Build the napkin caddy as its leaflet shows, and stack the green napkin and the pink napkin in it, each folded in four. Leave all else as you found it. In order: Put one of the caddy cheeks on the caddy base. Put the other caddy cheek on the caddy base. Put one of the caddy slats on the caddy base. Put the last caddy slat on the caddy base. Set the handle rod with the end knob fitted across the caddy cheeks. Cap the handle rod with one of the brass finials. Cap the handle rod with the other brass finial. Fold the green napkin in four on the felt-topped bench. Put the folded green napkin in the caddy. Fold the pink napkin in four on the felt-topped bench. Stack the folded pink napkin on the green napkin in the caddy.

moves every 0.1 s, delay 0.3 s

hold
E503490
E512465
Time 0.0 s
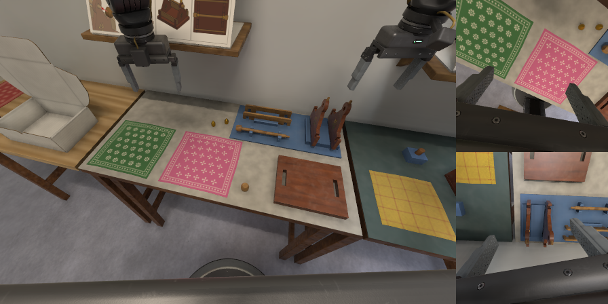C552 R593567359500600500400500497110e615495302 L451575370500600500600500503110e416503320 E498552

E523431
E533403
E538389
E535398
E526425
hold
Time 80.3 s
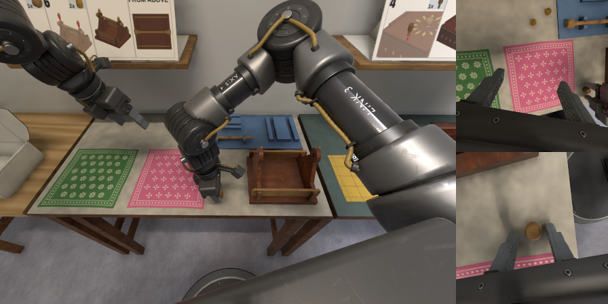C550 R493634324517599500499500400042e527532344 L433589357528593524590483460081e378513289 E485550

L510511501508515496500
L511510501508515495496
L511510501508515495500
L510510500508515495496
L510510499508515495500
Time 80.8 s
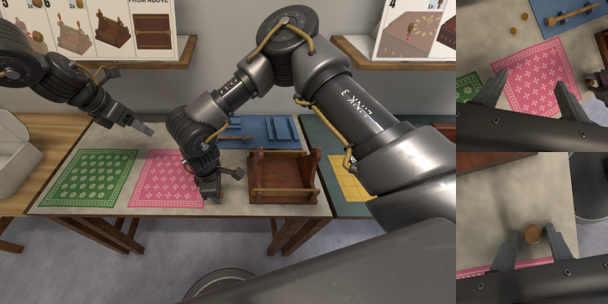C550 R493636324517599500499500400042e527533344 L438595357542586527575484435068e372521288 E485550

L509510498508515495496
L510510498508515495500e496512500
L511510498508515495496
L510509499508515495500
L510510500508515496496
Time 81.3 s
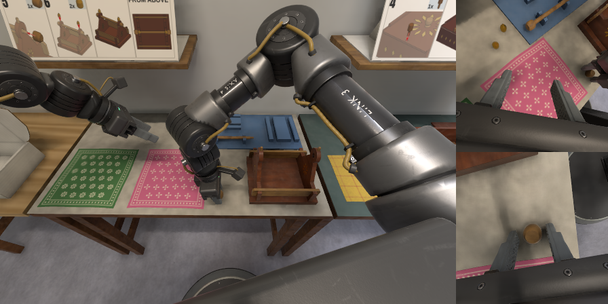C550 R493636324517599500499500400042e527533344 L443599357555579526556488418060e369528288 E485550

L510511501508514496500
L513511503508514496497
L513511506507512496500
L514511509507510497500
L516511513506508498500
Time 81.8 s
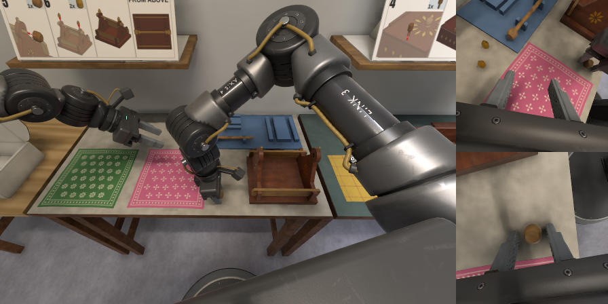C550 R493636324517599500499500400042e527533344 L449605357568571520530498405049e369536290 E485550

L518512517506507499496
L521513521506507499500
L521514523507506499500
L522513522507506499500
L522512521507506500496
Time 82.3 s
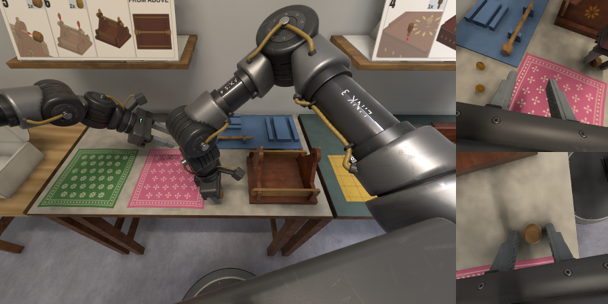C550 R493636324517599500499500400042e527533344 L457611364573566517516508402045e377542298 E485550

L523513521507506500500
L523513522507506499500
L522514521506505499500
L519513519506505500500
L515511515505504500500
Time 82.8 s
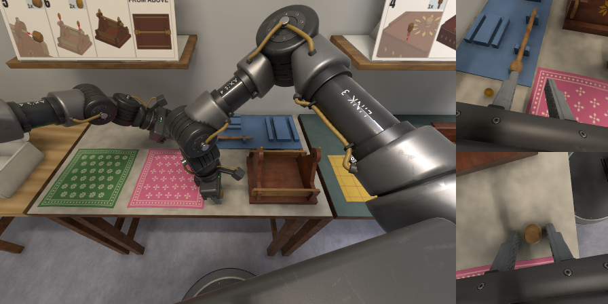C550 R493636324517599500499500400042e527533344 L467617374575564516506518402041e387548305 E485550

L510507511503502500503
L504503505501501500500
hold
L499499500501500500496
L500500500
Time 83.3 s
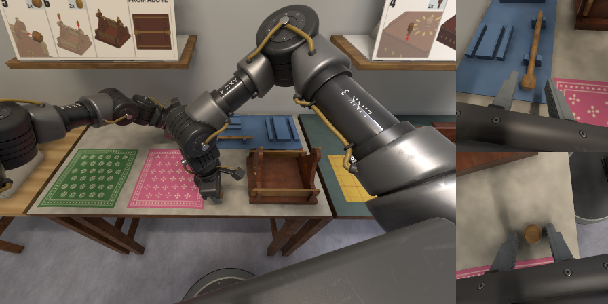C550 R493636324517599500499500400042e527533344 L475622382577562516499525403041e399555311 E485550

hold
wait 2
R501499499500500500497 L501502501
R501499499500500500494 L501505502
R501498499 L502508503
R501499499500500500493 L502509503
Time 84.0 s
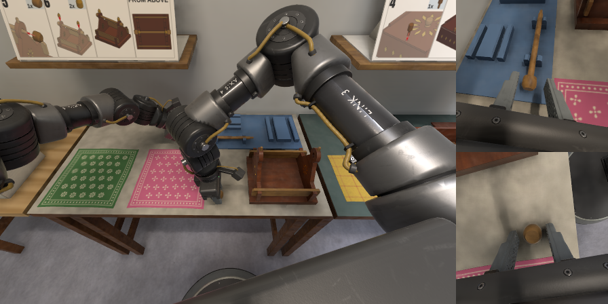C550 R493636324517599500499500400042e527533344 L475622382577562516499526404039e400555312 E485550

L502510503
R500500499500500500495 L502510503
L502509503
R500500500500500500491 L503508502
R500500500500500500490 L503508501
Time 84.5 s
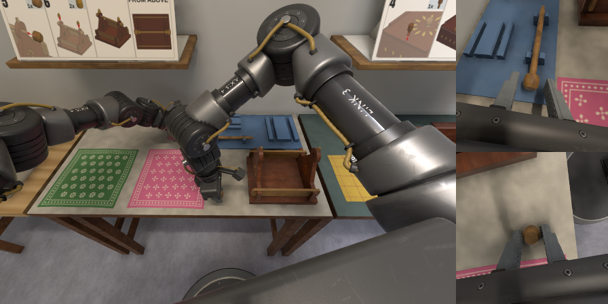C550 R493635323517599500499500400025e528533344 L476626383577562516499526404039e403558313 E485550

L503507501
L501504501
L500501501500499500500
hold
hold
